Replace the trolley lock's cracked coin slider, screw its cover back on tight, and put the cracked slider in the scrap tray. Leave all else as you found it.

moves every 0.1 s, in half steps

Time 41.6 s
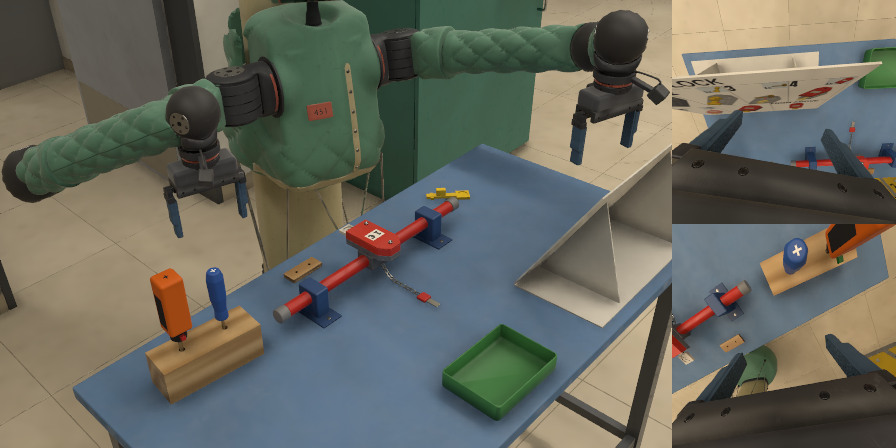C534 R437687534500600500412500453110e338686591 L614671556500600500412500453110e643663671

R502496504 L502498504
B500498500
B501492500
B503485500
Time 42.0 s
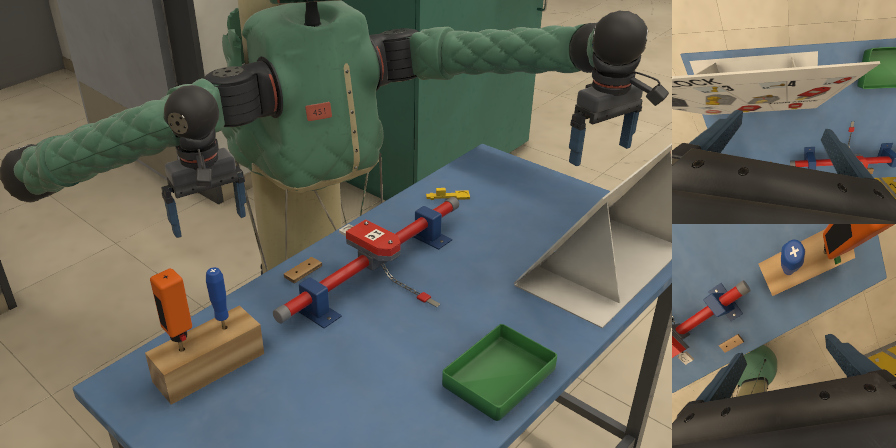C534 R436687533500600500412500453110e336686590 L613671555500600500412500453110e641663670

R496500500 B504478500
B505471499
B506464499
B506459500
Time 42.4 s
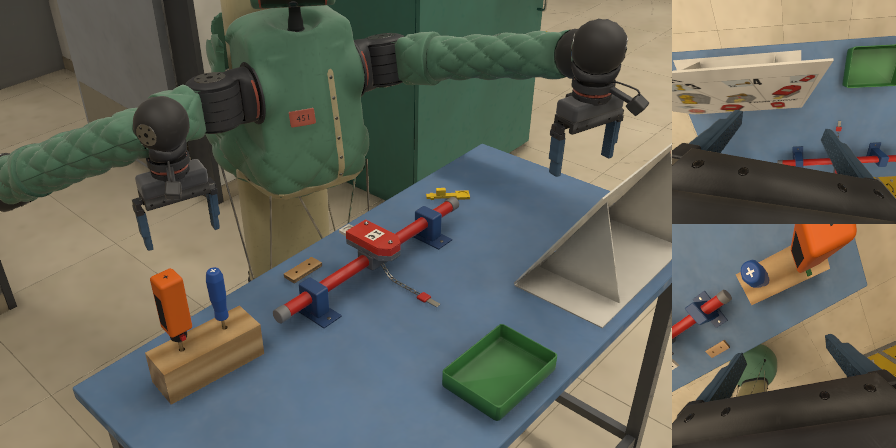C534 R423687525500600500411500454110e326686583 L601672546500600500411500453110e631663662

L500496504 B507453500
B508450499
B509446499
B509444499
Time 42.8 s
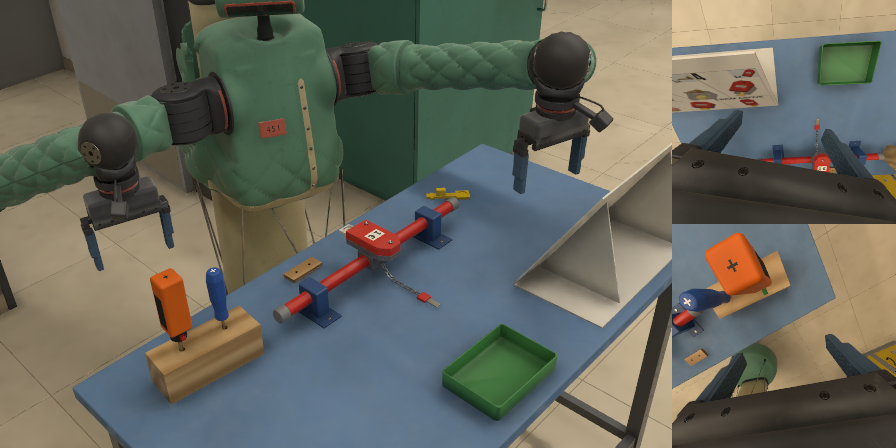C534 R405687511500600500411500454110e308686570 L582671532500600500411500454110e613663648

B509443499
B509444499
B509445499
B508446499
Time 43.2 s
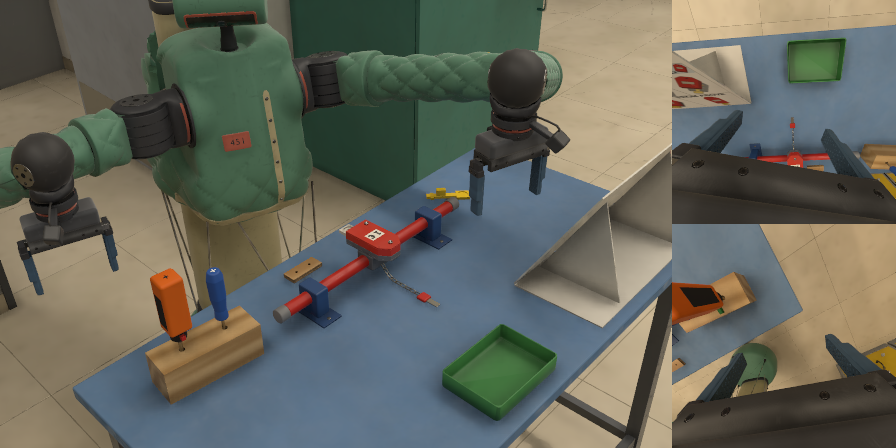C534 R384687496500600500411500454110e288686555 L561671517500600500411500454110e593663633

B508449499
B507455499
B506459499
B506465499
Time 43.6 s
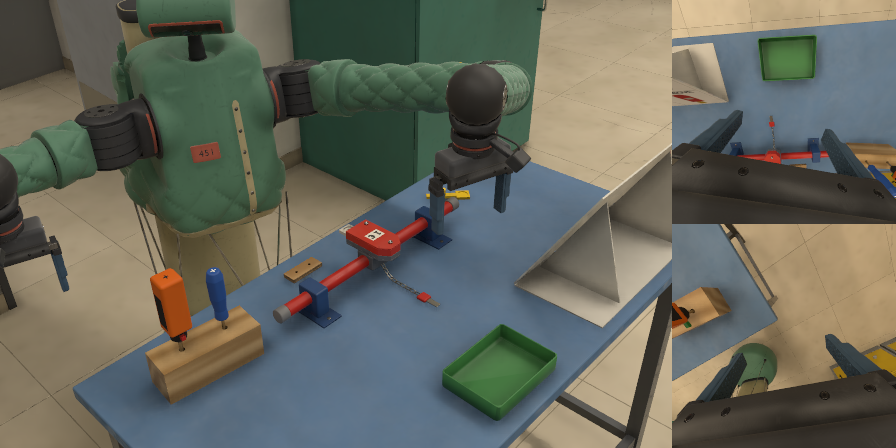C534 R370687486500600500411500454110e271686543 L547671506500600500411500454110e577663621

B505471499
B503478500
B502486500
B501493500
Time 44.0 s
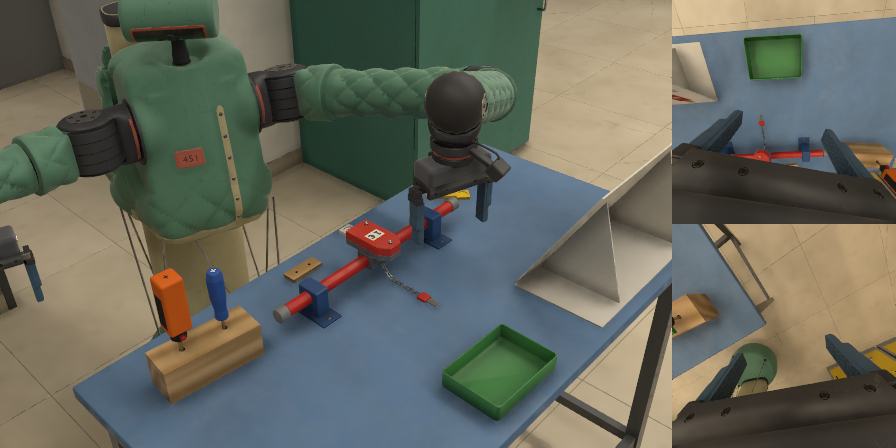C534 R361687480500600500411500454110e263686537 L538671500500600500411500454110e569663615

hold
hold
hold
hold
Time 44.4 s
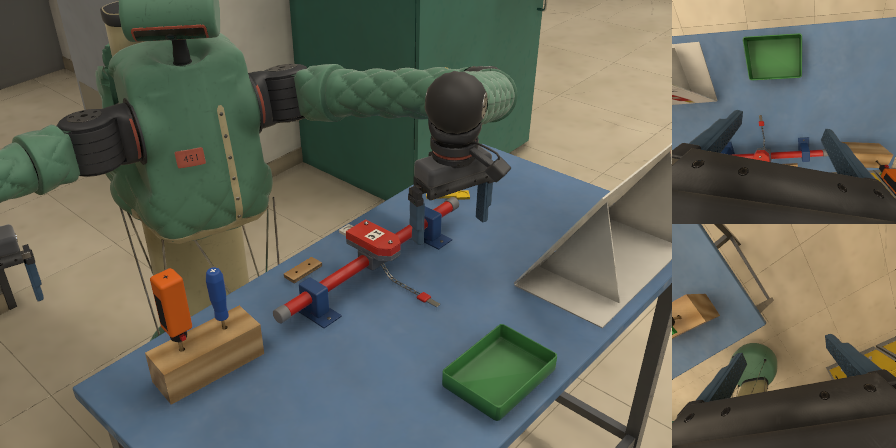C534 R361687480500600500411500454110e262686537 L538671500500600500411500454110e568663614

hold
hold
hold
R527492508500498500464 L504506529500498500464e510490518
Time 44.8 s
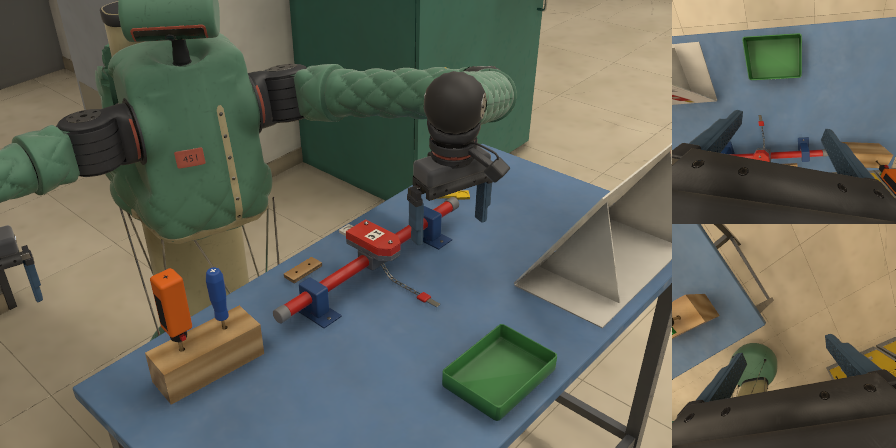C534 R361687480500600500411500454110e262686537 L538672501500600500411500454110e568663614

R554486513500496500500 L505516557500496500500e528470553
R578480518500494500500e551478458 L509522581498492501500e538460577
R589478520500492500500e555456461 L509530594500492500500e541474584
R595478522498492501500e558440463 L507532602500492500500e544502579
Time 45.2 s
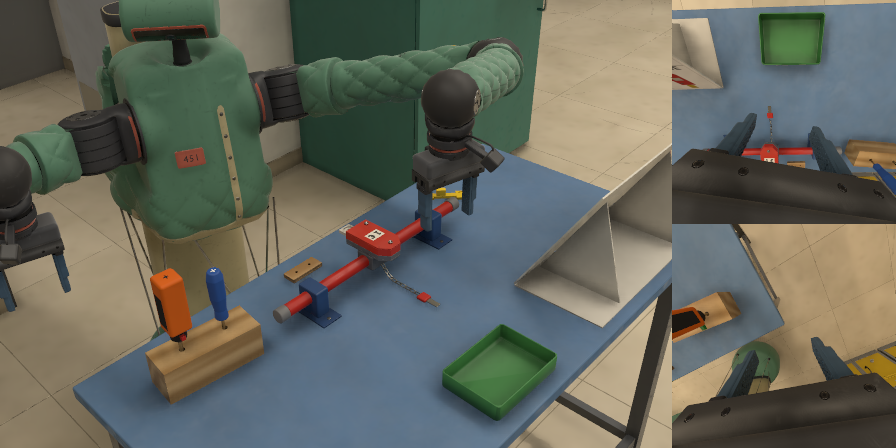C534 R379684483500600500414500450074e271680530 L539678518501600500414501449074e577656632

R596480519498492501500e563442464 L508534603501490502500e545522577
R598478520500492500500e568448461 L509536605501490502500
R596478519499492498500e570450465 L507534602501490502500
R594480520499492498500e575462463 L507534602501490502500
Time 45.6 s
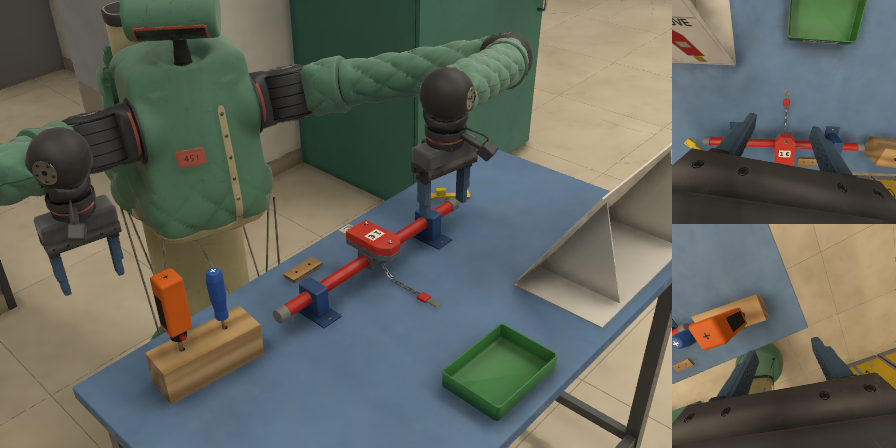C534 R400680487500600500417500444074e284667523 L541686540500600500418500443074e586660652

R595480522500492500500e582466462 L509534605501492502500
R597482521500492500500e580454469 L509534605501492502500
R588482520499492498500e575454476 L508534603502490499500
R571486517499494498500e565472478 L507534606502490499500
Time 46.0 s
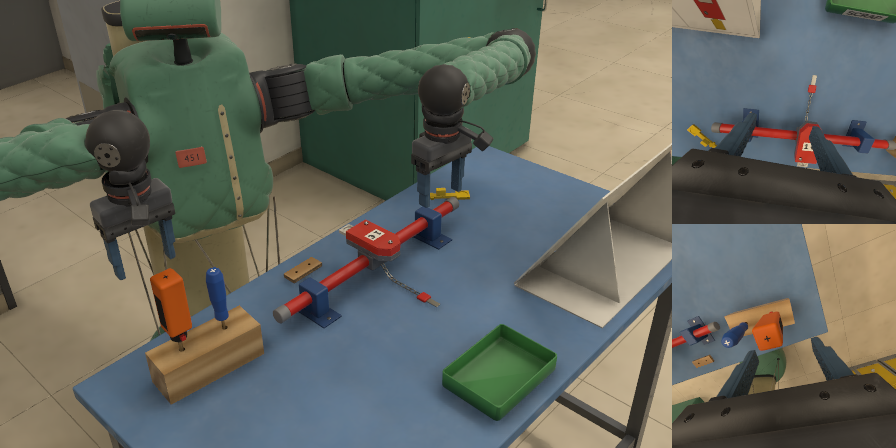C534 R420676492500600500420500440074e300657518 L542694563501600500422500438074e593666672

R551490511500496500500e553488481 L507534606501490502500
R527494506 L506534604501490502500
L504532599500492500500
L504530594500492500500
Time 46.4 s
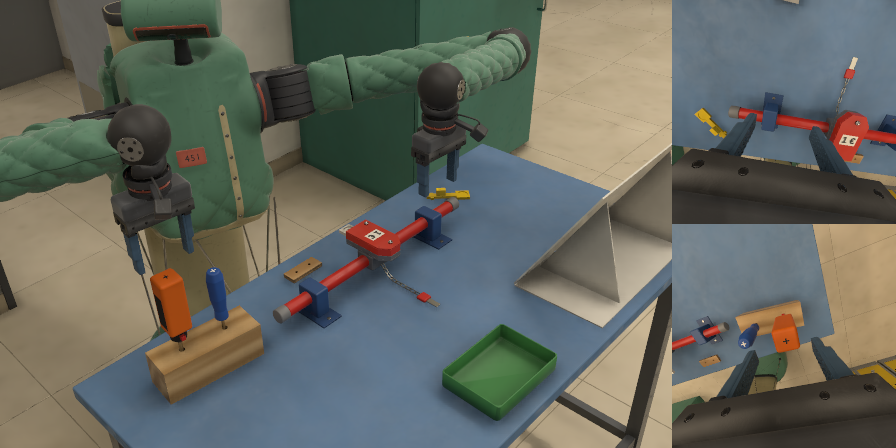C534 R425676493499600500421499439074e306655516 L544702585500600499426500432074e595673695

L504526583503492501500
L504520564503494501500
L501512543
L498504521500498500500
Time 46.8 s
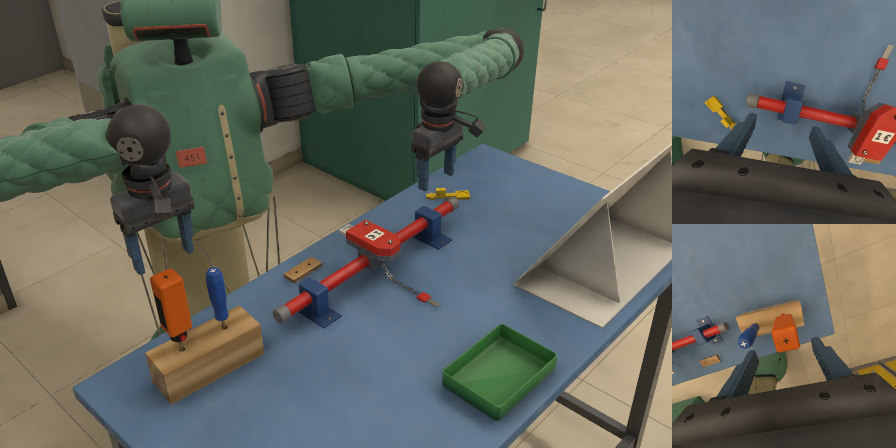C534 R425676493499600500421499439074e306655516 L545707598500600500429500430074e595679709

hold
hold
hold
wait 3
R495496502 L496494502e500494489
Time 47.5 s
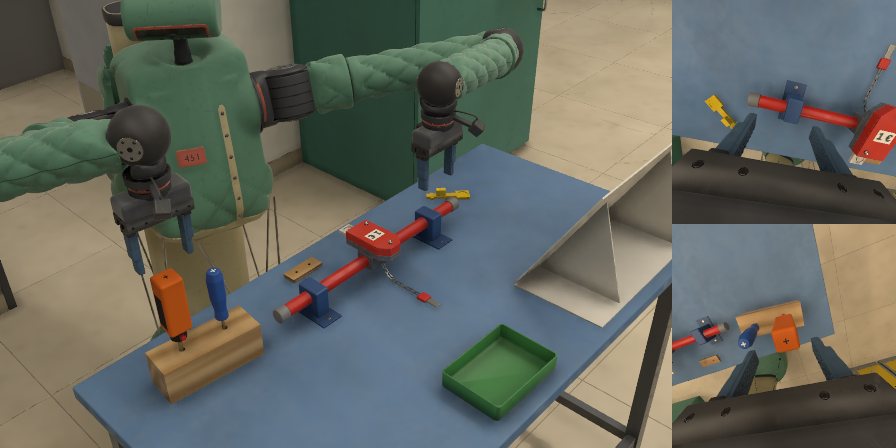C534 R425676493499600500421500439074e306655516 L545707598500600500429500429074e595679710

R493496503 L494494501e500490489
hold
hold
hold
